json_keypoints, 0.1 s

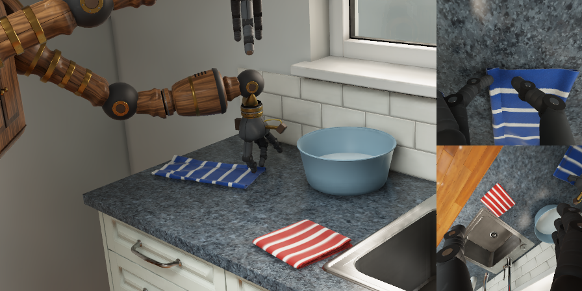R 687 31 445, 0 0 -100, 0 100 0, 126, tips 0 -75 145, 23 74 147, 0 74 147, -23 74 147. L 687 371 29, 1 1 -100, -50 -87 -2, 26, tips 0 12 145, 23 -102 129, 0 -31 147, -23 -100 131. Camera 682 -1374 718, -5 94 -34, 100 3 -8
{"right": {"points": [686.8, 30.9, 564.8, 686.7, -42.2, 444.9, 686.6, 103.9, 444.8], "thumb": [0.0, -75.3, 145.1], "index": [23.0, 73.6, 146.7], "middle": [0.0, 73.6, 146.7], "ring": [-23.0, 73.6, 146.7]}, "left": {"points": [685.6, 369.6, 148.9, 675.7, 351.6, 28.5, 698.4, 391.1, 29.4], "thumb": [0.0, 12.3, 144.6], "index": [23.0, -102.5, 129.1], "middle": [0.0, -30.9, 146.5], "ring": [-23.0, -100.4, 131.2]}}

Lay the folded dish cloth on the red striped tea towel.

{"right": {"points": [686.2, 30.7, 565.2, 686.2, -42.3, 445.2, 686.1, 103.8, 445.2]}, "left": {"points": [681.8, 370.4, 172.3, 671.8, 352.3, 51.9, 694.7, 391.9, 52.8], "thumb": [0.0, 12.2, 144.4], "index": [23.0, -102.1, 129.5], "middle": [0.0, -30.8, 147.0], "ring": [-23.0, -103.5, 129.0]}}
